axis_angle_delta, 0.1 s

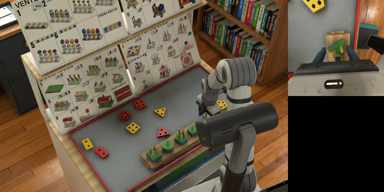R 448 -98 902, 0 0 -100, -98 -21 0, 69. Base. Camera -503 559 2299, 63 -24 -74, -38 -92 -3

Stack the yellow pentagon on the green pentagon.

position: 0.0 0.0 1.2
base: 0.0 0.0 0.0
